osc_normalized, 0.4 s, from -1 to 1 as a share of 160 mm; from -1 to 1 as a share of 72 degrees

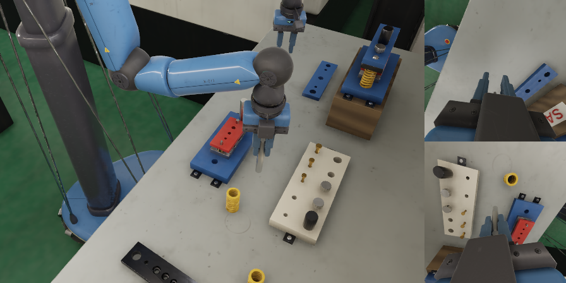R 434 -348 142, 1 0 -100, -100 10 -1, 16. L 566 153 82, 0 1 -100, 100 -10 0, 29. Base. Camera 312 -934 789, 1 69 -73, 100 -1 0

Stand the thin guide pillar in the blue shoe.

[-0.487, 0.275, -0.060, 0.000, 0.000, 0.000, 0.84, 0.000, 0.000, 0.000, 0.000, 0.000, 0.000, 0.38, 0.000, 0.000, 0.000]
